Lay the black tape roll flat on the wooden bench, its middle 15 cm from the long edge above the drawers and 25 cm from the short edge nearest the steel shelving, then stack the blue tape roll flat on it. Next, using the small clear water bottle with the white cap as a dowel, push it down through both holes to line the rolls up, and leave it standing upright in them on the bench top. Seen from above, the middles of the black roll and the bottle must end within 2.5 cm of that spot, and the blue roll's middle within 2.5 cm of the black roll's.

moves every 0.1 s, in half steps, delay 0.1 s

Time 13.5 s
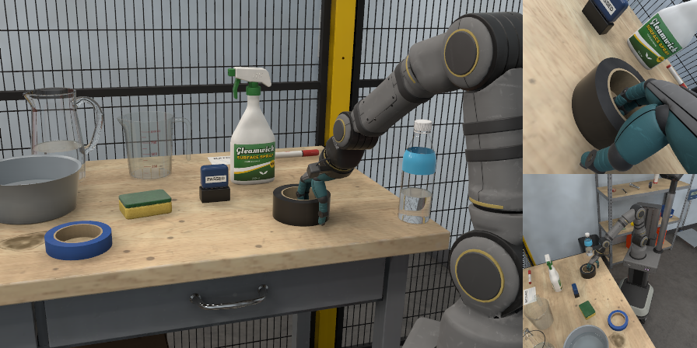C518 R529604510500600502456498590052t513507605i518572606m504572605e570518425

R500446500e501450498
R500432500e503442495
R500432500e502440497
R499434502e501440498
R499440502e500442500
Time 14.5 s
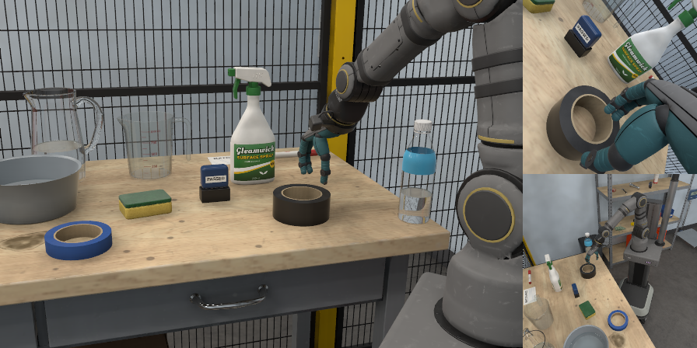C518 R529584510500600502456498590052t513507605i518572606m504572605e571498425

hold
hold
R494498498
R488498496500498500500
R477498494500496500500
R465498490500494500500
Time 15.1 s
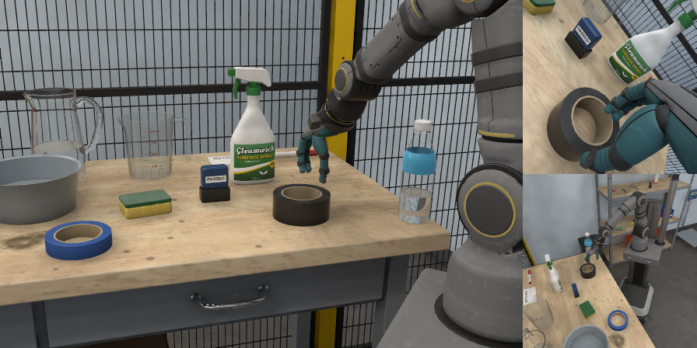C518 R528583510500600502455498589052t513507605i518572606m504572605e570497425

R452498485500492500500
R441498480500490500500
R430498475500488500500
R420498470500486500500
R411498466500484500500
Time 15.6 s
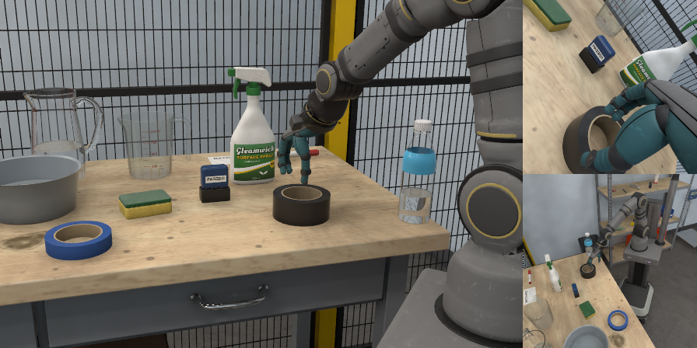C518 R518583506500600502450498587052t513507605i518572606m504572605e568497425

R401496464500482500500
R393496461500480500500
R388498457500480500500
R385498455500478500500
R382498455500478500500
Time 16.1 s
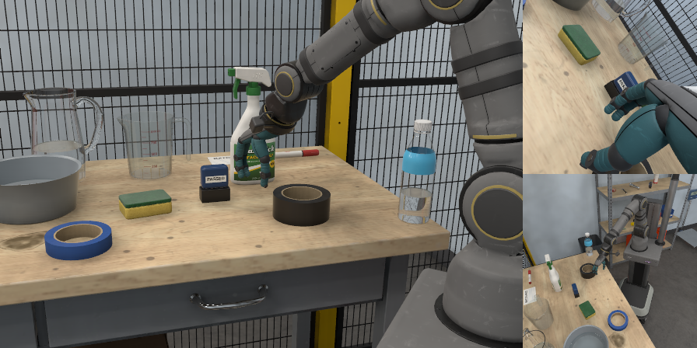C518 R495582498500600502438499579052t513507605i518572606m504572605e560499427

R378498455500478500500
R375496455500478500500
R373496454499478502500
R374494452499478502500
R379496453499478502500
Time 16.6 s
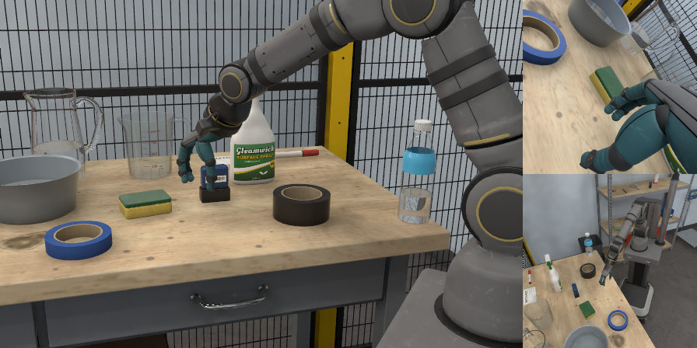C518 R473582490500600501428499570052t513507605i518572606m504572605e551503428

R382498453500478500500
R386502456502480501500
R394506459500480503500
R402512462500482503500
R413518467499482502500
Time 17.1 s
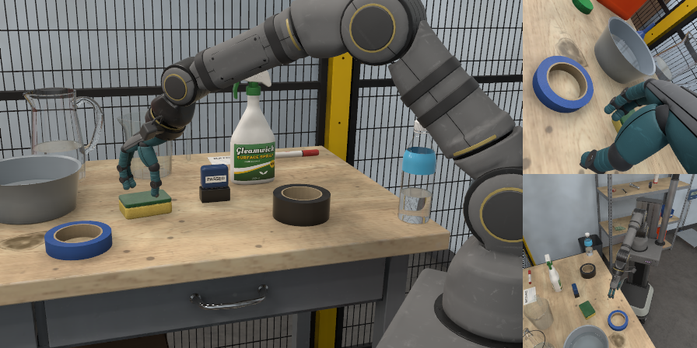C518 R450582481500600501419499559052t513507605i518572606m504572605e540511431

R424528473499484502500
R436536479500486500500
R452540485502488501500
R465540490502490501500
R476532495
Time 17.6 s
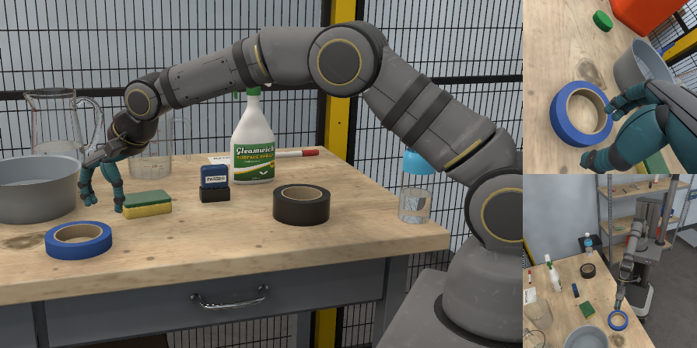C518 R435589476500600501413499550052t513507605i518572606m504572605e529523433

R484524498499496502500
hold
hold
hold
hold
R500506500
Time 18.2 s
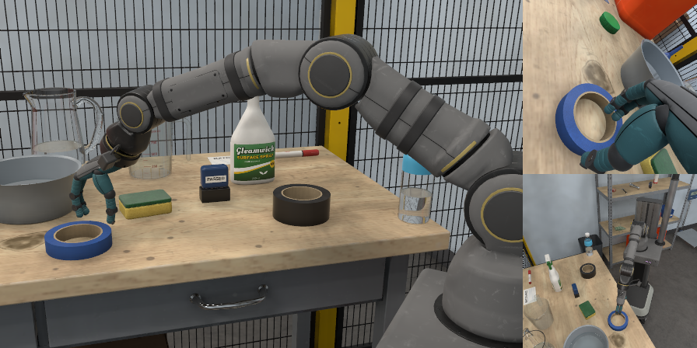C518 R433592476499600501412499548052t513507605i518572606m504572605e528525434

R502512501
R500524503
R500534503
R500544503
R502548501
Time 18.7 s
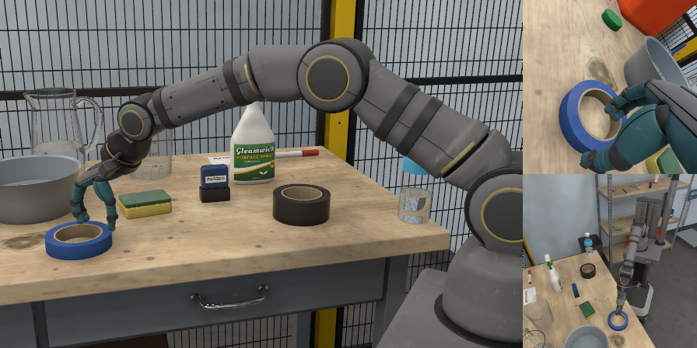C518 R433597476499600501412499548052t513507605i518572606m504572605e527527435

R503548500
R503546500
R501538498
R500528500
hold
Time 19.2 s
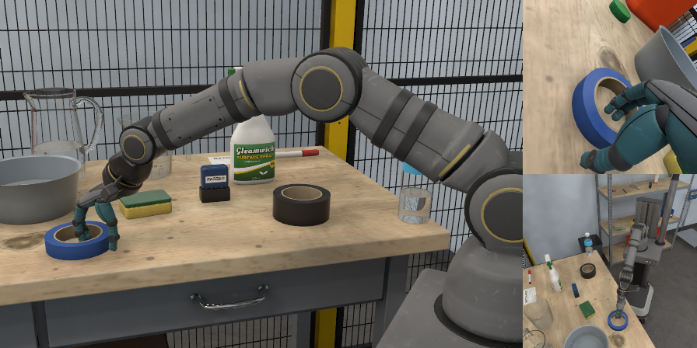C518 R433606476499600501412499548052t513507605i518572606m504572605e525530435

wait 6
R502498501
hold
hold
Rt500503500i500498500m500497500
Rt500505500i500496500m500495500
Rt500505500
Rt500505500i500496500m500495500
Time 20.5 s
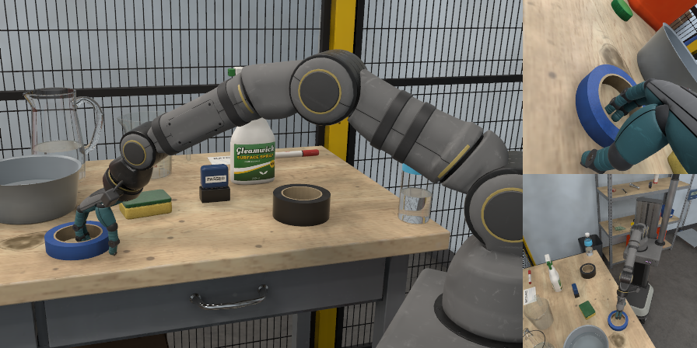C518 R433606476499600501412499548047t513510605i518569606m504569605e525531435

Rt500504500i500495500m500495500
Rt500504500i500495500m500495500
Rt500504500i500495500m500495500
Rt500504500i500494500m500495500
Rt500504500i500494500m500495500
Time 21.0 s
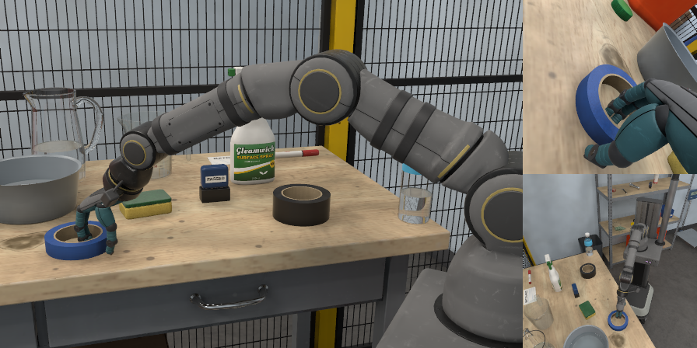C518 R433606476499600501412499548036t513515605i518563606m504562605e525531435

Rt500504500i500494500m500495500
Rt500504500i500494500m500495500
Rt500505500i500494500m500495500
Rt500505500i500494500m500495500
Rt500505500i500494500m500495500
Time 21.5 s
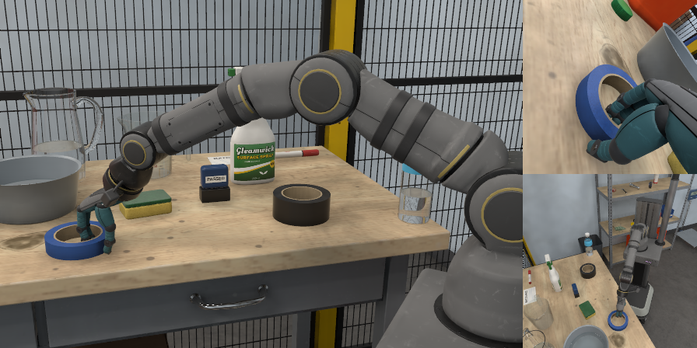C518 R433606476499600501412499548022t513520605i518554606m504555605e525531435

Rt500505500i500493500m500495500
Rt500501500i500496500m500499500
Rt501517495i500489496m500495498
Rt503532486i499480490m500491495
Rt506541476i498474484m500486493
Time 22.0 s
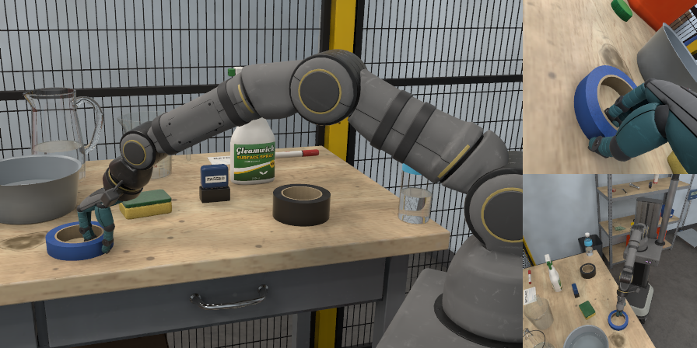C518 R433606476499600501412499548013t513524605i518549606m504551605e525531435

hold
Rt506540476i499473484m501485493
hold
Ri498472484
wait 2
R502496501
R502490501
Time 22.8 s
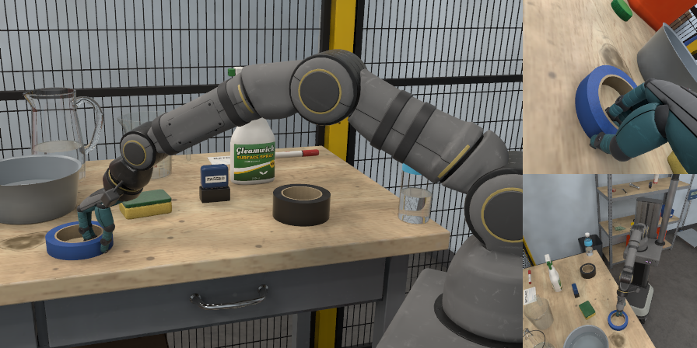C518 R433606476499600501412499548011t513526604i518549605m503550605e525531435

R502482501500502500500
R502472501500504500500
R503460502500506500500
R503450502500506500500
R505440503500508500500
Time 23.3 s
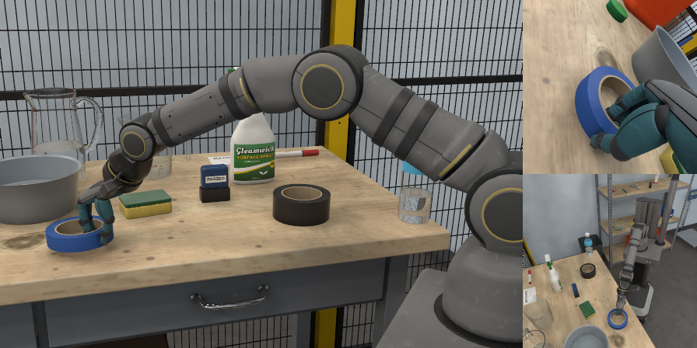C518 R434602476499600501413499550011t513527604i518549606m503551605e525529434

R511434505500510500500
R521428508500510500500
R535426513500512500500
R552432517500512500500
R569442524500514500500
